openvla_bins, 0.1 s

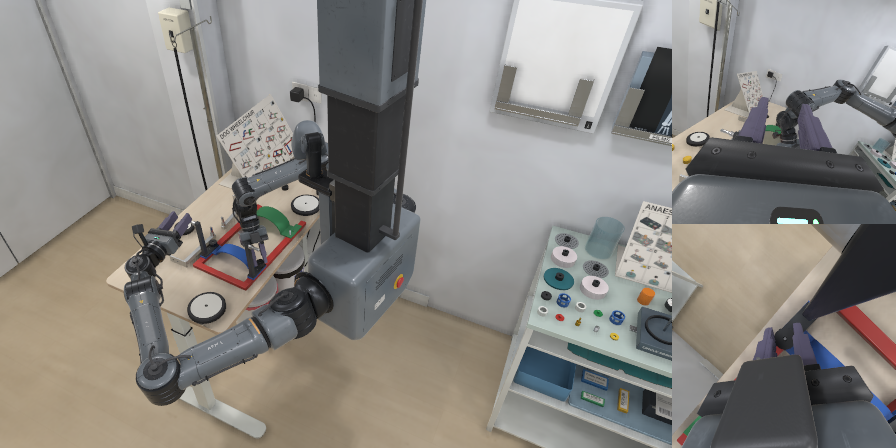R -277 135 1811, 21 95 23, -91 28 -31, 27. L -477 -19 1524, 34 -71 61, 92 11 -38, 43. Base. Camera 2228, -1 -75 -66

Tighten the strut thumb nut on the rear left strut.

128 128 128 129 142 141 0 128 128 128 128 128 128 118 128 128 128
